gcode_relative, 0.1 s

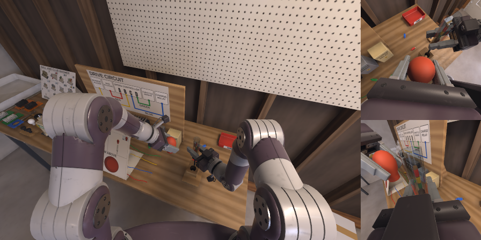R 459 -58 275, 78 60 -16, 61 -79 2, 33. L 453 34 307, 22 -61 -76, -94 -33 0, 55. Base. Camera 25 0 882, 72 0 -70, 0 -100 0

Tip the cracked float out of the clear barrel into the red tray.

T1 G91 G1 X9.2 Y-14.6 Z1.0 A-3.3 B0.5 C-0.8 S0.0
T2 G91 G1 X0.0 Y0.0 Z0.0 A0.0 B0.0 C0.0 S45.7
